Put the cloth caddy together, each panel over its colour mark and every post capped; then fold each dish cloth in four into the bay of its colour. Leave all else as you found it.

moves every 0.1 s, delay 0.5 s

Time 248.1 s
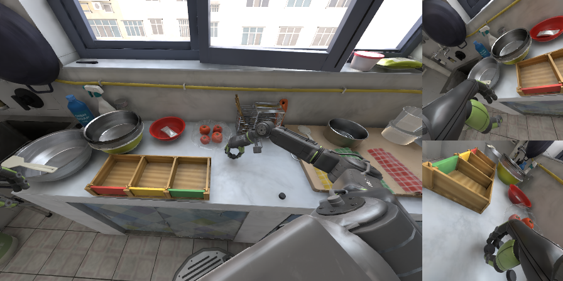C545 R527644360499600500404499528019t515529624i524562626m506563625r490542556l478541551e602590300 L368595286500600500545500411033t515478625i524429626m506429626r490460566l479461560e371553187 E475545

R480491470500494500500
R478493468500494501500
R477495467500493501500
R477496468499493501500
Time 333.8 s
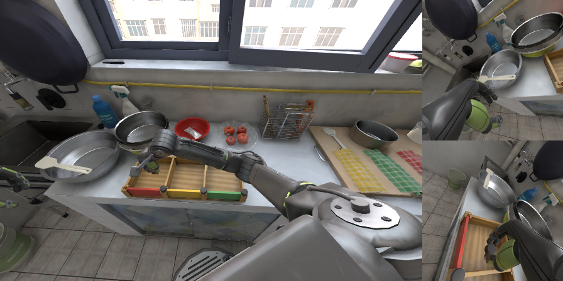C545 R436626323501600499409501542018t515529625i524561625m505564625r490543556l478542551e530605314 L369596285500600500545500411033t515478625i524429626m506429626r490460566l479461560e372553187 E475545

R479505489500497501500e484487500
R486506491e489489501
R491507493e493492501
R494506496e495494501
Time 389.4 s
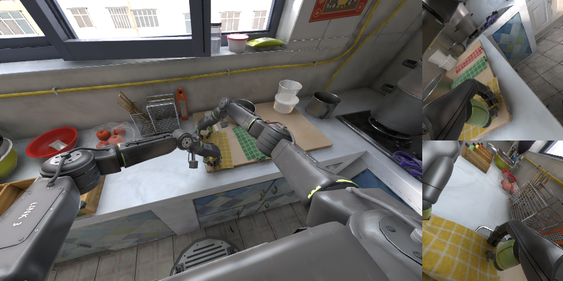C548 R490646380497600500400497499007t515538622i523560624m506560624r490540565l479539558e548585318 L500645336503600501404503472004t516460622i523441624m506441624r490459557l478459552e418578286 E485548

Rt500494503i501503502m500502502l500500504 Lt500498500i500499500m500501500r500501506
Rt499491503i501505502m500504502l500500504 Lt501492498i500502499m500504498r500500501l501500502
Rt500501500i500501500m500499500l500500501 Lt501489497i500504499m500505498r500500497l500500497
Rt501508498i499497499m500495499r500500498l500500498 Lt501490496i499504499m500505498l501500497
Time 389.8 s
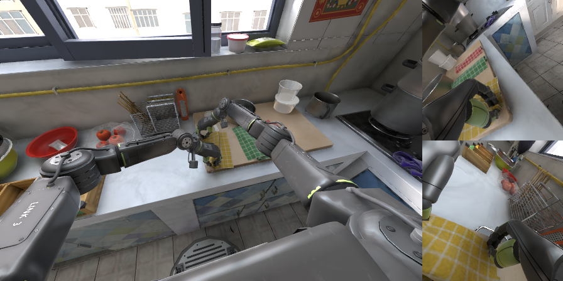C548 R490646380497600500400497499000t516545620i523556623m506557623r490540561l479540555e548585318 L500645336503600501404504472008t515464623i523441625m506440625r490459560l478460554e418578286 E485548

Rt501515495i499493498m500492497r500500497 Lt502485494i499507498m499507497r500500497l500500498
Rt502521491i498489496m499489495r500500497l501500497 Lt502480491i498510497m499509496r500500497l500499498
Rt503521490i498489496m499489495r500500497l501501498 Lt503475487i498513495m499512494l500500498
Rt503517491m499492496r500500497l501501498 Lt503475487i498513495m499513494r500500497l500499498
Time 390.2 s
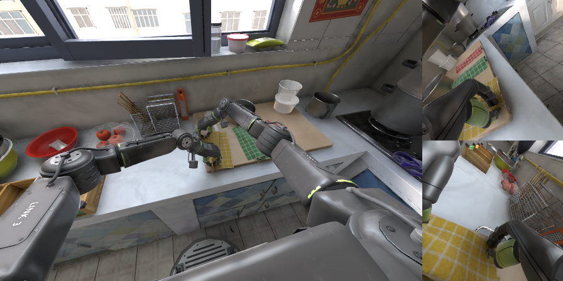C548 R490646380497600500400497499006t515538623i523559625m506560625r490540566l479539559e548585318 L500645336503600501404503472003t515460623i523441624m506443624r490459564l479461558e418578286 E485548

Rt500492503i501502501m501504502r500500504l500499503 Lt503476488l500499498
Rt501501500i500498499m501500501r500501502l500499502 Lt503475487r499499498
Rt499495504i501499501m501501503r500500504l500499504 Lt504474487i498514495m501513494l500499498
Rm500499502 Lt504474486
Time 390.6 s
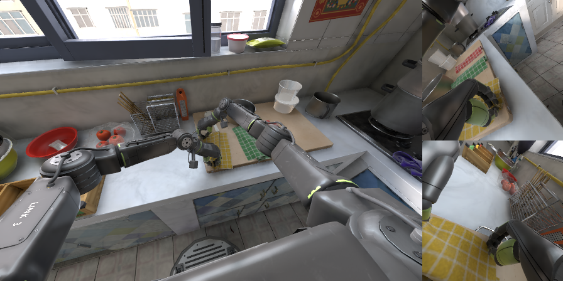C548 R490646380497600500400497499000t516548620i523555624m506553622r490540563l479539556e548585318 L500645336503600501404503472000t515458622i523443624m506444624r491460560l479460554e418578286 E485548

Rt499498502i501498501m500497501 Lt504473486m501513493r500499499l500499499
Rt499502501i500496501m500496501 Li496515494m500514492
Ri500495500m500495500 Lt503472485r500498499
Ri500493499m500495500
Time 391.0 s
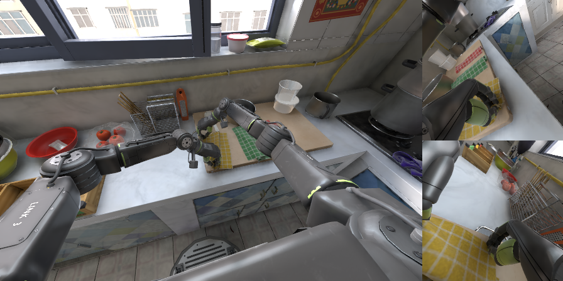C548 R490646380497600500400497499000t516546622i523556624m506554624r490540564l479539558e548585318 L500645336503600501404503472000t516457622i523443624m504445624r490459557l478459552e418578286 E485548

Rt500509496i499492497m500494497l500500499 Lt502471485m496514493
Rt502524490i496485494m499488493r500500498l500500498
Rt504536482i493481492m498483490r500500497l501500497
Rt504536481i493482491m498483489 Li497516493
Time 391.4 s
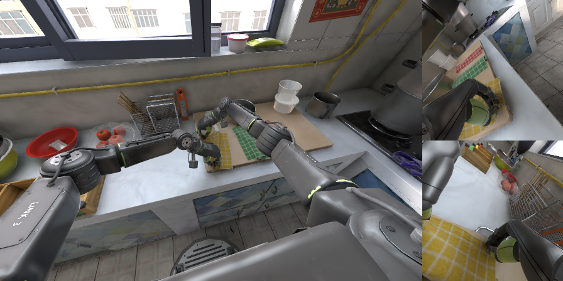C548 R490645380497600500400497499000t515544625i524553626m506550626r490540566l479539560e548585318 L500645336503600501404503472000t517458622i524444625m509445624r490458556l478458551e418578286 E485548

Rm499486491r500500497l501501497
Rr500500497
Ri493482492l500500498 Lm495515492
Rr500500497l500500498
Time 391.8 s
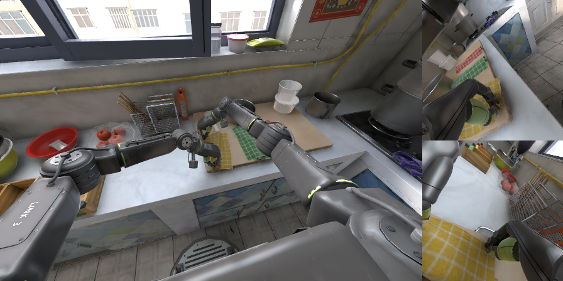C548 R490645380497600500400497499000t516547624i526549625m505547625r491540565l479539558e548585318 L500645336503600501404503472000t517457623i524444625m509445624r490457556l478458551e418578286 E485548

Rl500500498
Rr499501497l500501498
R500499498l500501498
R500497498
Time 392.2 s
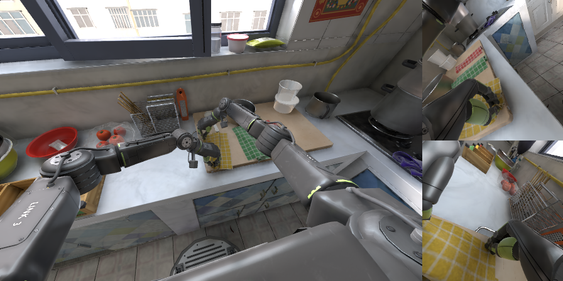C548 R490646380497600500400497499000t516552623i525549625m505544623r491540561l479540555e548585318 L500645336503600501404503472000t518458623i525444625m510445625r490457556l478458551e418578286 E485548

R500496499m499491495r500501499l500501499
R500494499r500502499
R499493498l500501499
R500493498m499491494e502495502
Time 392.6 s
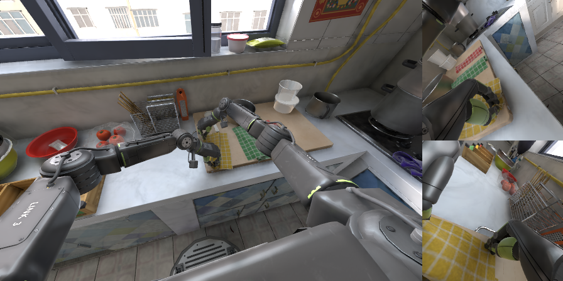C548 R490646380497600500400497499000t516552623i525548625m505542622r490540558l479540553e548585318 L500645336503600501404503472000t518458623i525444625m509445625r490457556l478458551e418578286 E485548

R501495498500499500500t503523488i494487494m499496496r500500501l500500501
R502496499500497499500t502509496i497493497m500501500r500498503l501498503
R503498500500495499500t500486501i498507500m501513502r500500505l501497505
R504497500500494498500t499478502i498518501m502524505r500499505l500499504
